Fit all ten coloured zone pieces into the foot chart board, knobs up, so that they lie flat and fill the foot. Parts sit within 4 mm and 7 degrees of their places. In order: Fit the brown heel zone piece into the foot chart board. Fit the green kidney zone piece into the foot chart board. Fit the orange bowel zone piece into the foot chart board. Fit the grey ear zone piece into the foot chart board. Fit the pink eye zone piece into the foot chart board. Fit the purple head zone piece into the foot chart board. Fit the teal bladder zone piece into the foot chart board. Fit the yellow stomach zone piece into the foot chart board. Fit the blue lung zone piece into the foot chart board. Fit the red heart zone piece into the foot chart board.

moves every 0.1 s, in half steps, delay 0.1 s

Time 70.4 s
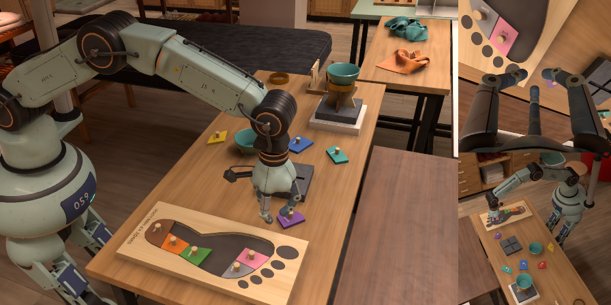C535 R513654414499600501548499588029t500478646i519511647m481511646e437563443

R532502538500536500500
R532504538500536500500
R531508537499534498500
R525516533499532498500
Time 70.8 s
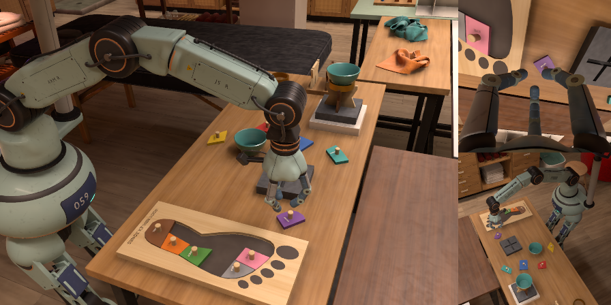C535 R520655422500600500569500572029t500478646i519511647m481511646e440567447

R518524527500530500500
R511530519500524500500
R506528510499516498500
R504522505
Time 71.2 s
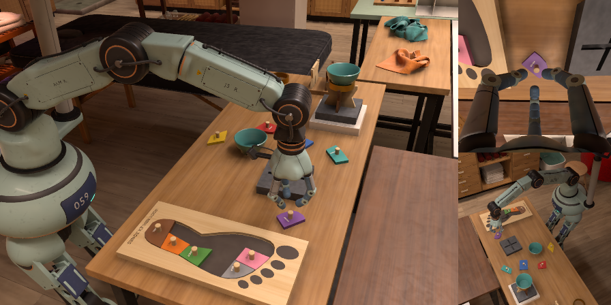C535 R523660427500600500581500558029t500478646i519511647m481511646e443572449

R501516502500502500500
R500518500
R500522500
R500522500
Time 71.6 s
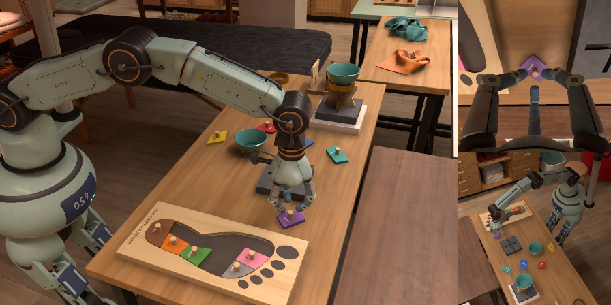C535 R523664427500600500582500557029t500478646i519511647m481511646e443574449

R500522500
R500520500
R500516500
R500512500
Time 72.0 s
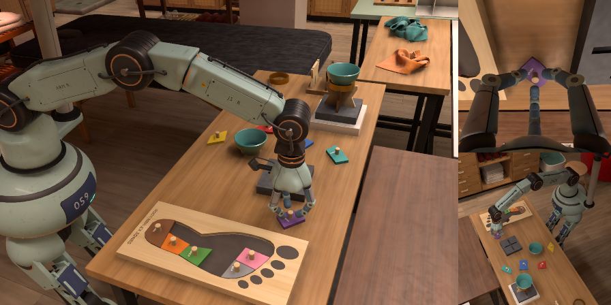C535 R523669427500600500582500557029t500478646i519511647m481511646e444576448

R500508500
R500504500
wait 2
Rt500504501i496497500m503498501
hold
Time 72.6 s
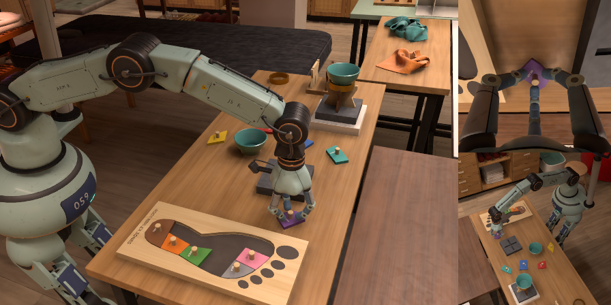C535 R523670427500600500582500557028t500478646i519511647m481511646e444576448

Rt500504500i496497500m504498500
Rt500506500i495497500m505497500
Rt500506500i495498500m505497500
Rt500505500i495498500m505497500
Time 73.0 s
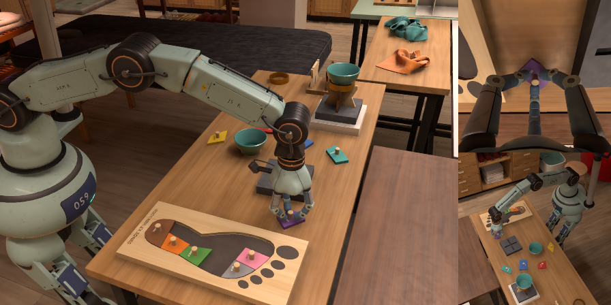C535 R523670427500600500582500557017t500484647i514508647m485509647e444576448

Rt500506500i495497500m505497500
Rt500506500i499499500m501499500
Rt500503498i495497497m506497497
Rt500508495i487493492m514492492
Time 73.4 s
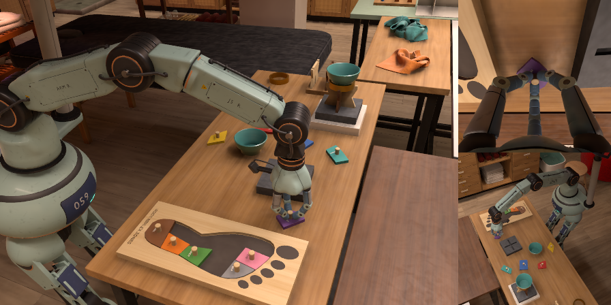C535 R523670427500600500582500557010t500489648i512507648m487507648e444576448

Rt500513491i480489486m521488486
Rt500515491i479489486m521488485
Rt500514492i480490487m521489486
hold
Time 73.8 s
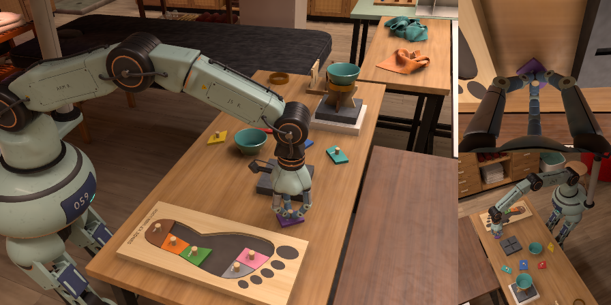C535 R523670427500600500582500557006t500491645i510505646m489505646e444576448

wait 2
R500496500
R500490500
R500480500500504500500
R500470500500508500500
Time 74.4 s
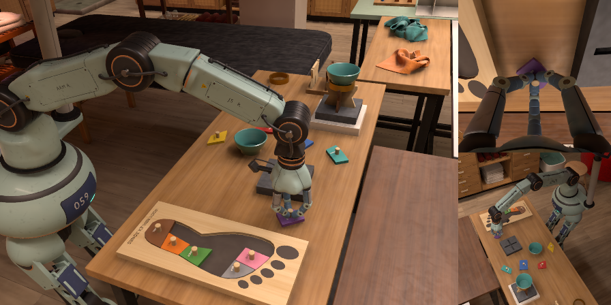C535 R523668427500600500582500557006t500491645i510505646m489505646e444575448

R499460498499516498500
R496454498499524498500
R489456491500530500500
R483462480500532500500
